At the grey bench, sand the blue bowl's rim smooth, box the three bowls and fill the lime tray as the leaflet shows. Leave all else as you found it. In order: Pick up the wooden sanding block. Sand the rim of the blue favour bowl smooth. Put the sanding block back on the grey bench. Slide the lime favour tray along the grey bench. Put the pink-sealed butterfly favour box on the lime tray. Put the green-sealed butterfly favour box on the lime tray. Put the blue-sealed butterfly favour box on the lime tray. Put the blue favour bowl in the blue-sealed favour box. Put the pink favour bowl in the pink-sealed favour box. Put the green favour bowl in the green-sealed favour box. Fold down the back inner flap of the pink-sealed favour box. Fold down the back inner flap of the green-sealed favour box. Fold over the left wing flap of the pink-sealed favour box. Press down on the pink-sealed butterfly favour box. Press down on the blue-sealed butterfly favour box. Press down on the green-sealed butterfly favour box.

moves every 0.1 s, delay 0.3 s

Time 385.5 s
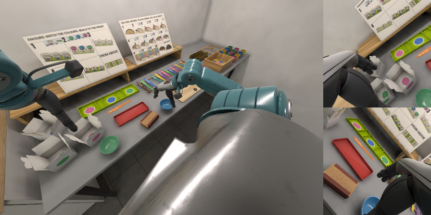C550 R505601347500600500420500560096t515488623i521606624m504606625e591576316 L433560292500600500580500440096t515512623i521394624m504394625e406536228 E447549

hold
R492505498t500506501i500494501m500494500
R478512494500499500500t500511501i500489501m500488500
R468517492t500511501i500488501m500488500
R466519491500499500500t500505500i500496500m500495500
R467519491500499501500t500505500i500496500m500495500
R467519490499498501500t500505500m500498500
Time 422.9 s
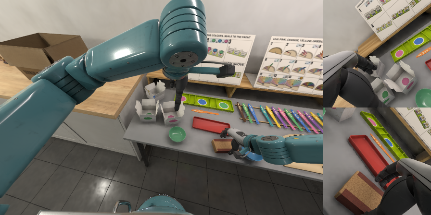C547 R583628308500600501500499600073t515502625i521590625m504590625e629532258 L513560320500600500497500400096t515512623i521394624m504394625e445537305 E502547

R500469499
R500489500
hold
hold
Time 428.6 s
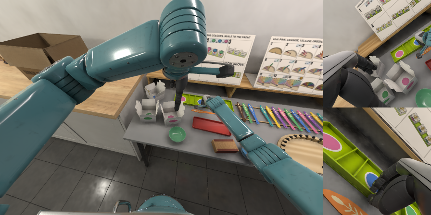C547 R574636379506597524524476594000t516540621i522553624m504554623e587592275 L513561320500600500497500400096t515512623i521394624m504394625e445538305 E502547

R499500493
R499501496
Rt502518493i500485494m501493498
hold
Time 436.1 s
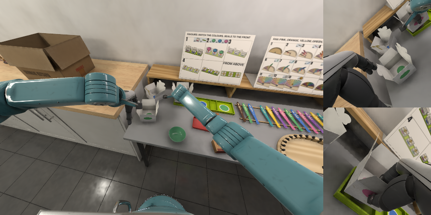C547 R536624385516597521531475592000t515539624i523549625m504553625e559582289 L469590327500600500497500400096t515512623i521394624m504394625e395543290 E502547

R501505501500509500500e490491505
R500508501500507500500e492492505
R500510500e497496502
R497508498
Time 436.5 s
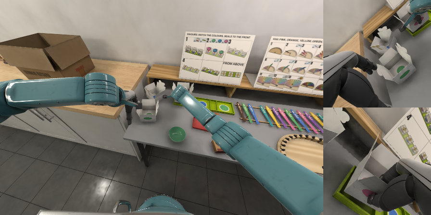C547 R537624385516597520533475591000t515539624i523549625m504553625e558581289 L469590327500600500497500400096t515512623i521394624m504394625e395543290 E502547

R495503497500500501500
R498504499497500506500t503516494i497490496m500495497
R503507502494500510500
R505506503495500508500
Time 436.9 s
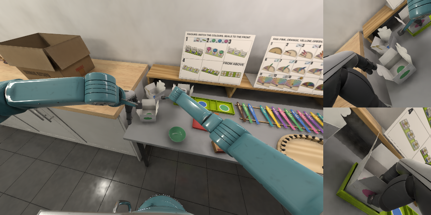C547 R536628385517597519539475589000t515539624i523549625m504553625e555579290 L469590327500600500497500400096t515512623i521394624m504394625e395543290 E502547

R504504502
hold
hold
hold
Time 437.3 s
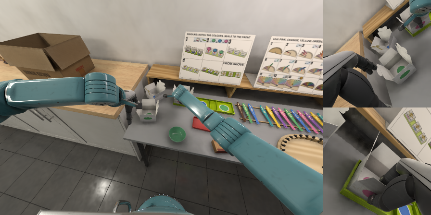C547 R536630385507599514541485590000t514539624i520549625m504553625e556578291 L469590327500600500497500400096t515512623i521394624m504394625e395543290 E502547

R500501500t502508497i500495498m500497499 L478500501
Rt501500500i500501500m500499500 L456500502
Rt500499500m500501500 L445500501
R500500500t500499500i500503501m500502500 L446500501
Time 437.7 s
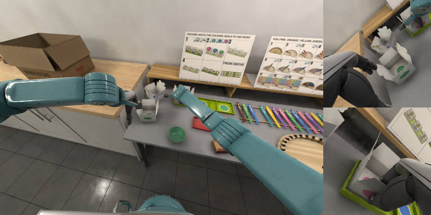C547 R537630385507599514541485590000t514539624i520549625m504553625e556578291 L468590327500600500497500400096t515512623i521394624m504394625e395543290 E502547

Rt500499500i500506502m500503500 L448500502
R500499500t501499500i500505501m500504500 L447500502
Rt501493500i500514500m500509500 L446500502
R500496500t501488500i500516500m500513501 L450500501
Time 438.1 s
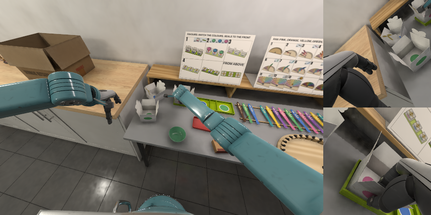C547 R537630385507599514541484590001t514536625i520549625m504554625e556578291 L446590328500600500497500400096t515512623i521394624m504394625e380543275 E502547

R499485497t500485499i500518499m500514500 L469500500
R498471494t500491499i501511499m500510500 L489500500
R496459490t500496500 L499500501
R493452487500499500500
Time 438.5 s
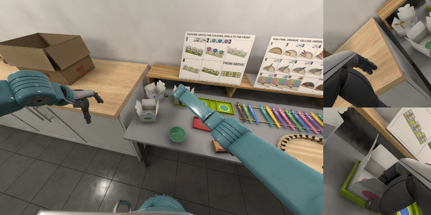C547 R537629385508599514541484590023t515527625i520565626m504565625e556578291 L425590329500600500497500400096t515512623i521394624m504394625e370542256 E502547

R484457481500498500500
R473467476499496500500e501499500
R463481472499494500500
R457492470500493500500
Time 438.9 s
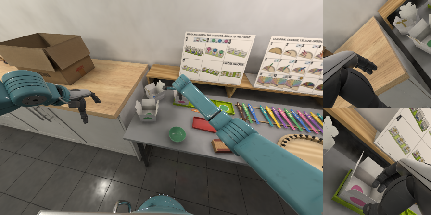C547 R534611380507599515540484590037t515521624i521573625m504573625e561579291 L424590329500600500497500400096t515512623i521394624m504394625e369542254 E502547

R454498468500492500500
R454497468499492500500e485506495
R454497468499492500500e489498500
R454497469500492500500e492490506
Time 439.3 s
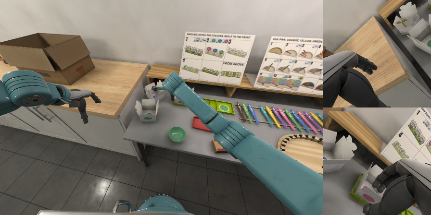C547 R518605369506599515532484593037t515521625i521573625m504573625e559581290 L424590329500600500497500400096t515512623i521394624m504394625e369542254 E502547

R455498468500492501500e492485508
R455498468499492501500e489482509
R455497468499492500500e485479510
R458498471500492500500e483479509
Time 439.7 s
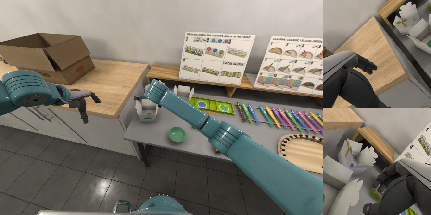C547 R499603355504599516521483596037t515521625i521573625m504573625e554580289 L424590329500600500497500400096t515512623i521394624m504394625e369542254 E502547

R474499482e489486505
R490499493
hold
hold
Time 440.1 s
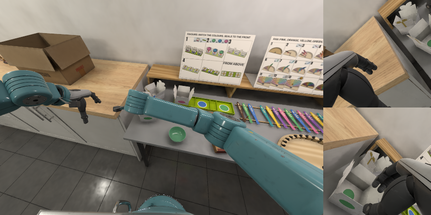C547 R482603344502599516511483598037t515521625i521573625m504573625e549572293 L424590329500600500497500400096t515512623i521394624m504394625e369542254 E502547

hold
R501518505499499500500t500505500i500496500m500495500e504499501
R502535510e505498502
R503542513e503500501
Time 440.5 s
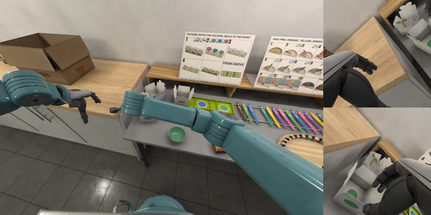C547 R480602342502599516510484598037t515521625i521573625m504573625e547571294 L424590329500600500497500400096t515512623i521394624m504394625e369542254 E502547

R502540512t500504499m501500500e499505497
R500537511t501510497i500495499m500498499e496510494
R500534509t500501500i500501500m501500500e494511493
R500529506t501504500i500498500m500498500
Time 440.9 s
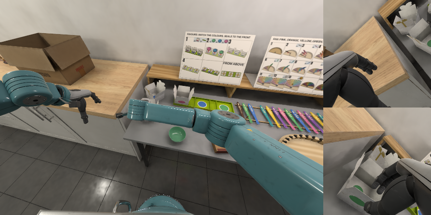C547 R480614345502599515509485598028t515525625i521569625m504568625e548571294 L424590329500600500497500400096t515512623i521394624m504394625e369542254 E502547

R500521504t501508498i500495499m500496499
R499511501t500496501i500500501m500500501
R500504501
Ri500503501m500502501
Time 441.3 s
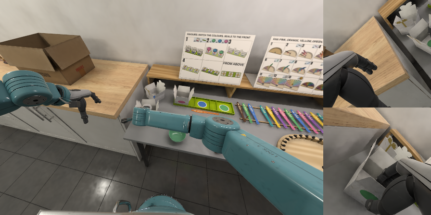C547 R481630349502599515509485598021t515531624i521567625m504567625e546575291 L424590329500600500497500400096t515512623i521394624m504394625e369542254 E502547

hold
Rt500499500
Rt500506500i500495500m500494500
hold
Ri500494500m500494500
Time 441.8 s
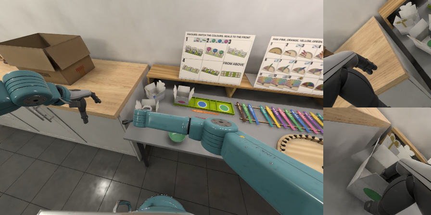C547 R481632350501599515509485598026t515526625i521567625m504567626e545576290 L424590329500600500497500400096t515512623i521394624m504394625e369542254 E502547

Rt500505500i500494500m500494500
Rt500505500i500494500m500494500
Rt500505500i500494500m500494500
Rt500505500i500494500m500494500
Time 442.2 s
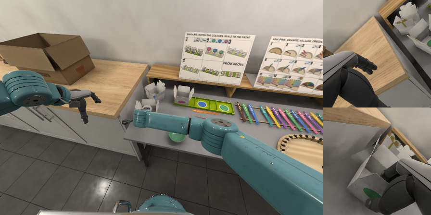C547 R481632350501599515509485598014t515532625i521561626m504561626e545576290 L424590329500600500497500400096t515512623i521394624m504394625e369542254 E502547

Rt500505500i500494500m500495500
R500497500t500505499m500496499
R500492500i500497498m500498498
R502484500t501510496i499494496m500497497
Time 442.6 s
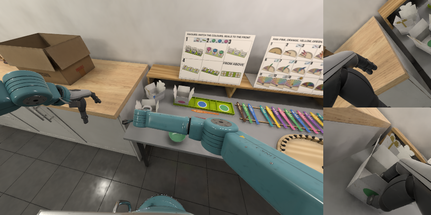C547 R481632350501599515509485598001t515538625i521554626m504554626e545576290 L424590329500600500497500400096t515512623i521394624m504394625e369542254 E502547

R505473500t501515494i499490495m500496497
R516470500500501501500t501515494m500495498
R532474499500502501500e535492509
R545483497501503501500t501513495e546496506
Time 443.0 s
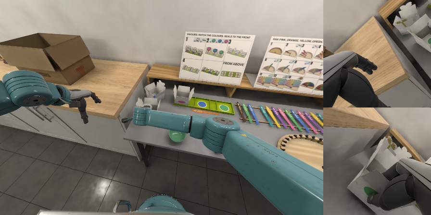C547 R481627350501599515509485598000t516540624i521552625m504552625e546575291 L424590329500600500497500400096t515512623i521394624m504394625e369542254 E502547

R551492494501503500500m501494497e550500500
R553498492501503500500e551503495
R553500491500503501500e551502491
R554502491500503501500e550501488
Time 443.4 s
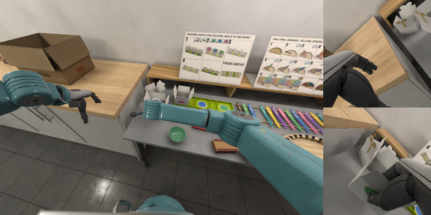C547 R493617349500599516512484598000t516541624i522552625m504552625e560572294 L424590329500600500497500400096t515512623i521394624m504394625e369542254 E502547

R554501491501503500500e549499485
R553501492501503500500e547497482
R552501492500503501500e545495479
R553501495500503501500e544493477
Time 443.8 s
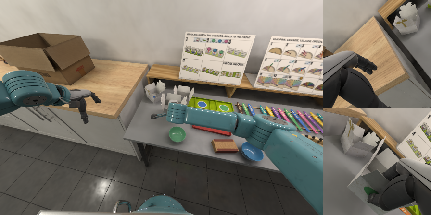C547 R518617345500598518516482597000t516540624i522552625m505552625e581573291 L424590329500600500497500400096t515512623i521394624m504394625e369542254 E502547

R553501500501503500500e541491476
R553500507501503500500e535489477
R551500513501503501500e530488478
R550501518501503501500e525488481
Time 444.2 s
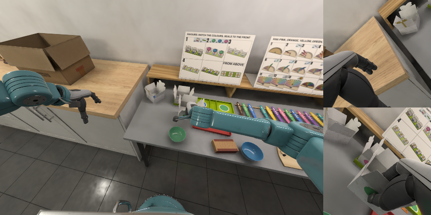C547 R540617342499598519521481596000t516540624i522552625m505552625e601571282 L424590329500600500497500400096t515512623i521394624m504394625e369542254 E502547

R550501520501503501500e521488483
R550500521501503501500
R549499521501503501500
R549500521501503500500
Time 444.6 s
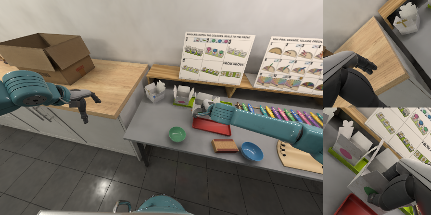C547 R562617348499598521525480595000t516540624i522552625m505552625e614566273 L424590329500600500497500400096t515512623i521394624m504394625e369542254 E502547

R549500522501503500500
R549501521502503501500
R549502520502503501500e505493496
R545507517501503501500e502495500
